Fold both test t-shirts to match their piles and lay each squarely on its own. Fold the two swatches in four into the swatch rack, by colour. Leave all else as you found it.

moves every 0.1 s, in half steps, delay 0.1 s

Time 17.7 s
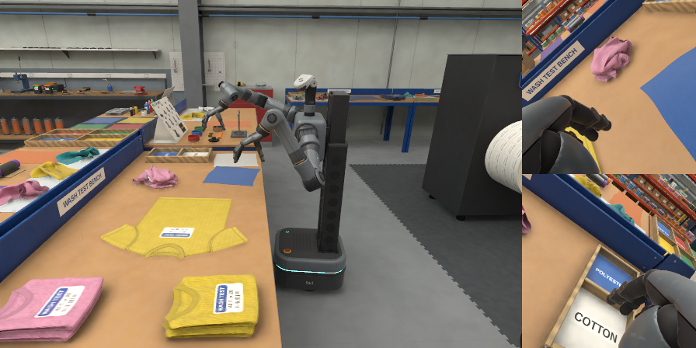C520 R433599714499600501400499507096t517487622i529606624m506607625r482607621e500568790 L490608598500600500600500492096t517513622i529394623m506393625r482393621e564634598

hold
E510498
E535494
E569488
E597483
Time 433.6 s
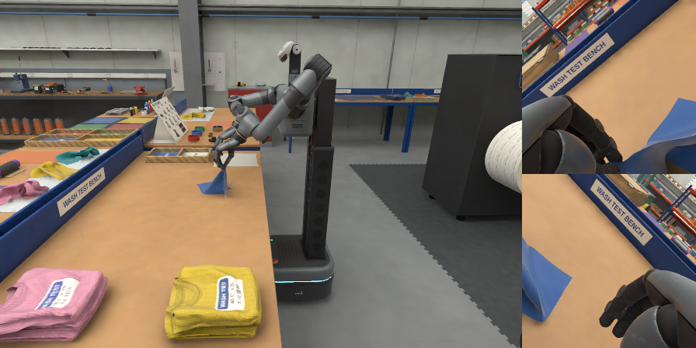C520 R457618654493600499408493462036t517521623i526573625m506573625r485573621e463570754 L463613587493600499600507504000t517455620i524443624m506445623r487448621e558511583

hold
hold
hold
R499504486500502500500
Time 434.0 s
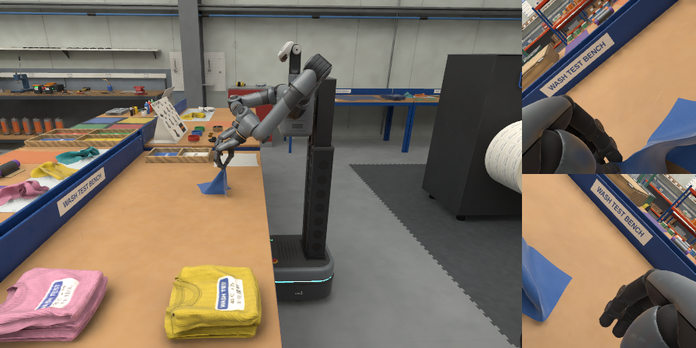C520 R457618654493600499408493462036t517521623i526573625m506573625r485573621e463570754 L463613587493600499600507504000t517455620i524443624m506445623r487448621e558511583

R497510472500504500500
R492518457500506498500
R491522447500508498500t500499500
R491524445500510498500e504506440
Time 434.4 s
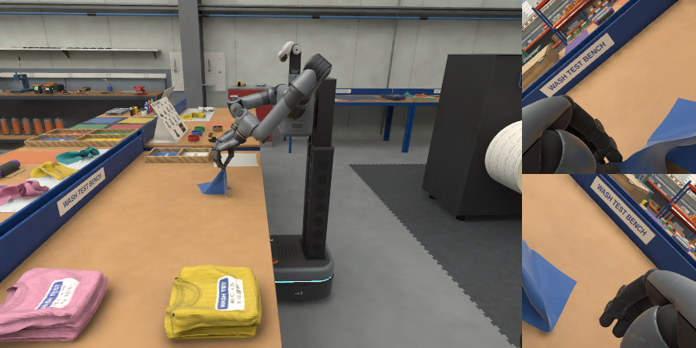C520 R456621647494600499406494465036t517521623i526573625m506573625r485573621e463572748 L463613587493600499600507504000t517455620i524443624m506445623r487448621e558511583

R493524449500510500500
R494524455500508500500
R496526461500508498500
R495528467498508498500
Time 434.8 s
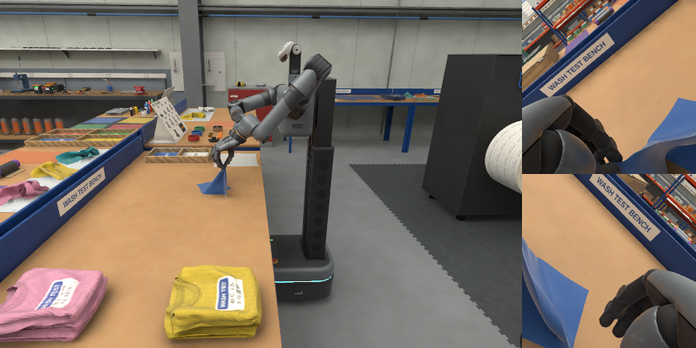C520 R454626636495600501404495472037t517520623i526573625m506573625r485573621e465574735 L463613587493600499600507504000t517455620i524443624m506445623r487448621e558511583

R497528472498508500500r500501500
R496528478500508500500
R498528484500508500500
R499532488
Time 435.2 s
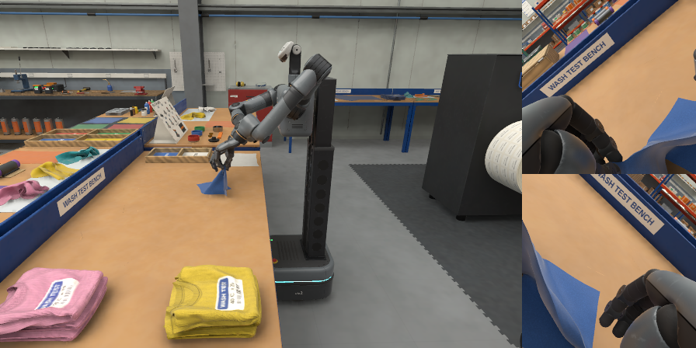C520 R453632630496600501403496478037t517520623i526573625m506573625r485574621e468577727 L463613587493600499600507504000t517455620i524443624m506445623r487448621e558511583

R501534492
R501532494500502500500e507508491
R502530496e505506490
R502528496
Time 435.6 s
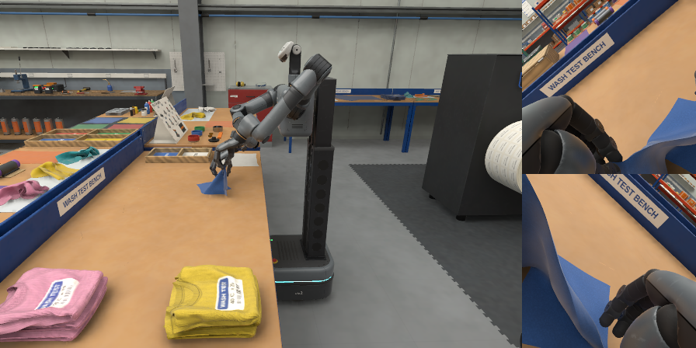C520 R453639628496600501402496480037t517520623i526573625m506573625r485574621e470580724 L463613587493600499600507504000t517455620i524443624m506445623r487448621e558511583

R500522498
R500518500
R500516500
R500512500
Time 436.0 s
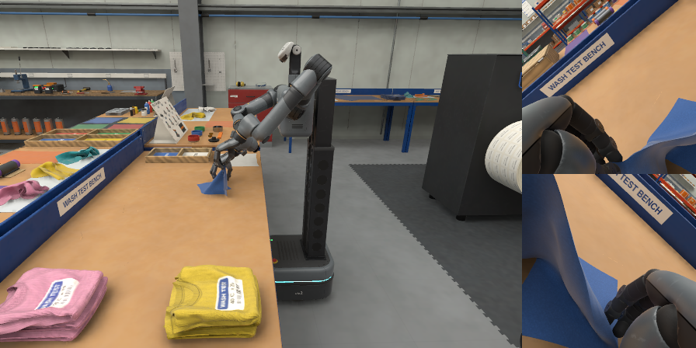C520 R453644628496600501402496480037t517520623i526573625m506573625r485574621e471581723 L463613587493600499600507504000t517455620i524443624m506445623r487448621e558511584

R500508500
hold
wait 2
Rt500502500i500498500m500498500r500497500
Rt501505500m500499500r501494500
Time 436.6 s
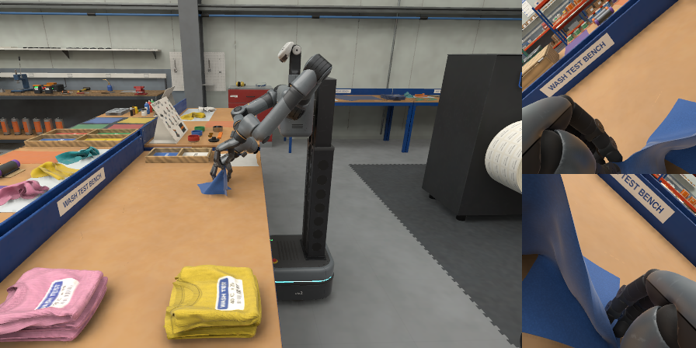C520 R453646628496600501402496480037t516520623i526573625m506573624r485574621e471582723 L463613587493600499600507504000t517455620i524443624m506445623r487448621e558511584

Rt501512498i500494499m500497499
Rt502520496i499490498m500494499r500495500
Rt501515497r500497500
Rt501513496i499491498m500494499r500496500
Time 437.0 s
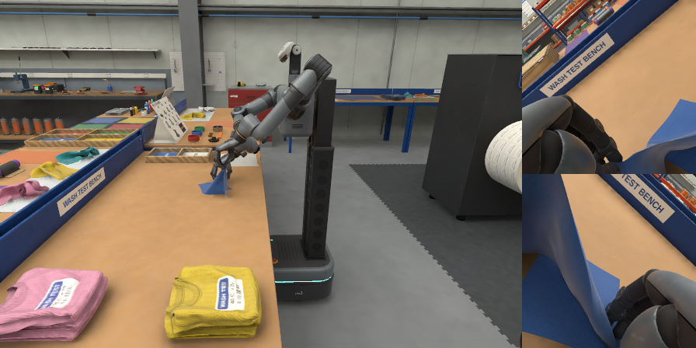C520 R453646628496600501402496480020t517531622i525567624m506570624r486568621e471582723 L463613587493600499600507504000t517455620i524443624m506445623r487448621e558511584

Rt501510497i499492499m500494499r500495500
Ri499493499m500495499
Rt501508497i499493498m500495499r500496500
Rt501507498m500496500r500496500
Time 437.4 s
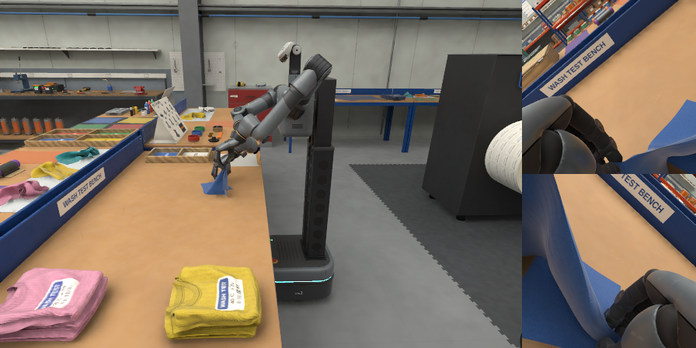C520 R453646628496600501402496480000t518544619i525559623m506562623r486563621e471582723 L463613587493600499600507504000t517455620i524443624m506445623r487448621e558511584

Rt501509497i499491497m500495499r500496500
Rt502512496i499490497m500494499
Rt502515494i499487496m500493498r500497500
Rt502518491i499485494m500492497
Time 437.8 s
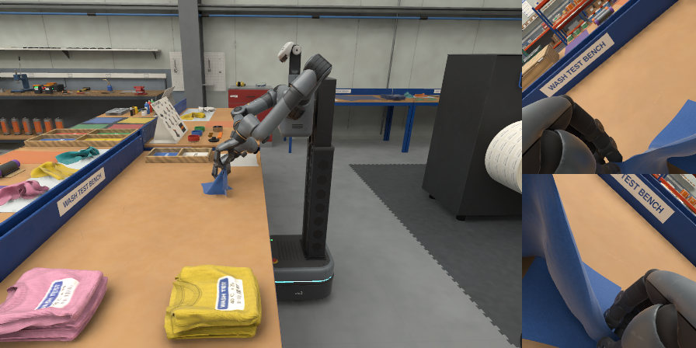C520 R453646628496600501402496480000t518545619i525559624m506560624r486558621e471582723 L463613587493600499600507504000t517455620i524443624m506445623r487448621e558511584

Rt502519491i499483494m500491497r500497500
hold
Rt503520490
Rt503521490i499482493m500490496r500498500
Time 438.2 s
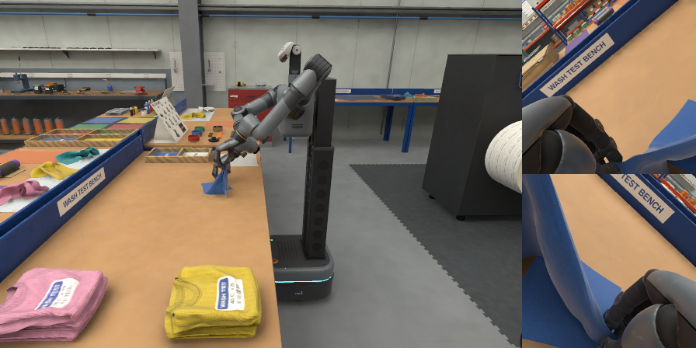C520 R453646628496600501402496480000t518544620i525559624m506559624r487555621e471582723 L463613587493600499600507504000t517455620i524443624m506445623r487448621e558511584

hold
hold
Rt503522489i498481492m500490496r500499500
hold
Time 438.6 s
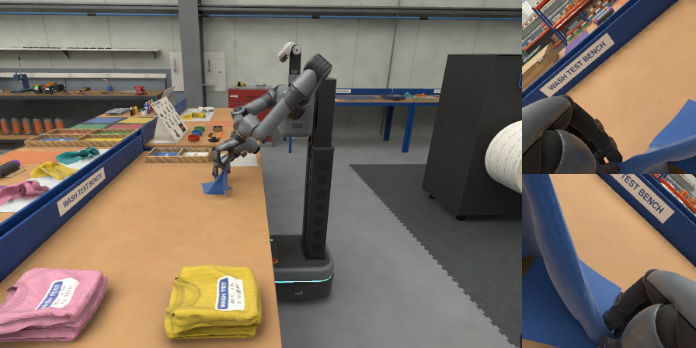C520 R453646628496600501402496480000t518545620i525559625m506558624r487553621e471582723 L463613587493600499600507504000t517455620i524443624m506445623r487448621e558511584

hold
R499492506500502502500m500490495r500499500 L500496500
R499482510500504502500i498480492 L498494500
R496472516498506504500t503523488 L494490501500502500500
R498462522497506506500 L490488503500504502500
